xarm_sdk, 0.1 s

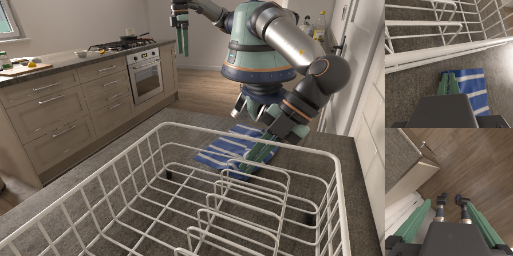R 404 74 1093, 0 0 -100, 0 -100 0, 80. L 440 671 939, 55 -15 -82, 48 -75 45, 2. Camera 650 995 1236, -24 -85 -47, -95 30 -5
right.set_servo_cartesian([404.1, 74.0, 1092.8, -179.9, 0.0, 0.0])
right.set_gripper_position(850)
left.set_servo_cartesian([439.9, 670.7, 939.4, 151.1, -20.0, 43.2])
left.set_gripper_position(23)

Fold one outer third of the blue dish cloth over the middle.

left.set_servo_cartesian([439.9, 671.7, 932.0, 154.2, -20.4, 42.0])
left.set_gripper_position(0)
